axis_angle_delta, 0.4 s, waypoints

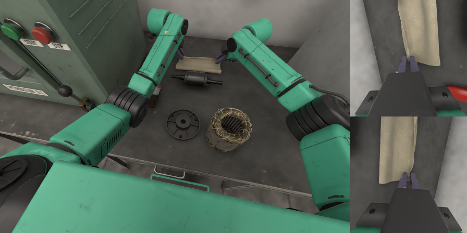R 693 -77 24, 49 29 -82, 85 5 52, 10. L 691 93 24, 48 -25 -84, -86 3 -50, 9. Camera 120 12 455, 48 10 -87, 19 -98 0

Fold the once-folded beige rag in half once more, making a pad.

right position: 1.7 0.1 0.6; rotation: 0.21 -0.97 -0.11 0.3; gripper: 1.0
left position: 1.3 0.1 0.6; rotation: 0.01 0.27 0.96 0.2; gripper: 0.9
